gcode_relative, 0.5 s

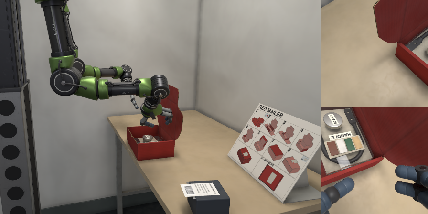R 500 -164 186, 49 46 -74, 87 -34 36, 51, tips 0 -34 131, 12 34 133, -12 33 133. L 536 257 190, 62 -40 -68, -66 -73 -18, 126, tips 0 90 136, 12 -89 137, -12 -89 137. Base. Camera 136 -1285 553, 30 92 -24, 95 -30 2

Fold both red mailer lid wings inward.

T1 G91 G1 X8.9 Y-26.0 Z19.0 A12.9 B3.7 C-14.1 S51.4
T2 G91 G1 X-4.2 Y-7.1 Z16.5 A-6.6 B-0.4 C4.0 S126.1
